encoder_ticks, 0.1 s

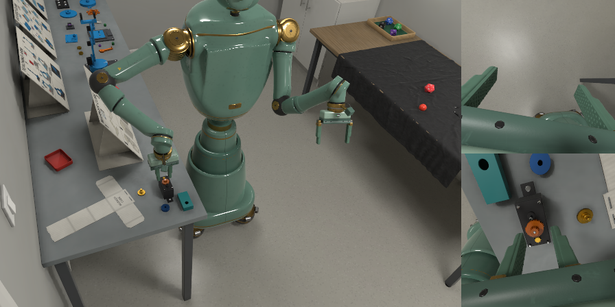R joints 59 75 -89 114 87 -75 64, 338 -376 94, 0 0 -100, 3 -100 0, 36. L joints 34 -11 19 116 64 -159 36, 504 272 263, 46 -12 -88, -25 -97 0, 110. Torso joints 384. Base. Camera 1377 -618 1280, -64 32 -70, 37 92 9
2723,2900,1030,3348,3037,1191,2780,36,2437,1923,2262,3373,2781,240,2455,110,384,0,0,2048

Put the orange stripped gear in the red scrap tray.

2708,2877,1025,3329,3016,1208,2785,36,2437,1923,2263,3373,2781,239,2455,110,384,0,0,2048
